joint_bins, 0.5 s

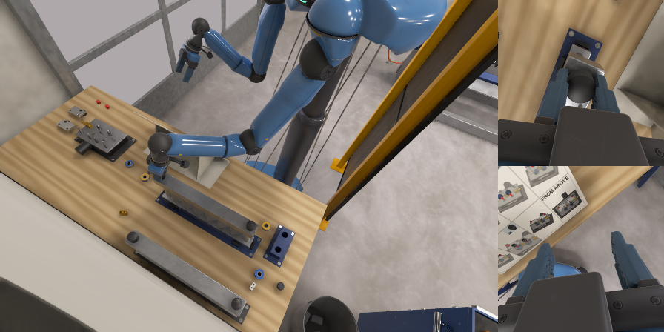R joints 15 -1 134 17 -107 -26, 462 -255 1132, 47 17 -87, 33 -94 0, 70. L joints 2 21 88 7 -98 -30, 603 212 1028, 20 -11 -97, -48 -87 0, 31. Torso joints 836. Base. Camera 447 753 1884, -20 -51 -84, -97 23 9

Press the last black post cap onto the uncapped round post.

128 128 128 128 128 128 191 128 128 128 128 128 128 158 128 128 128 128
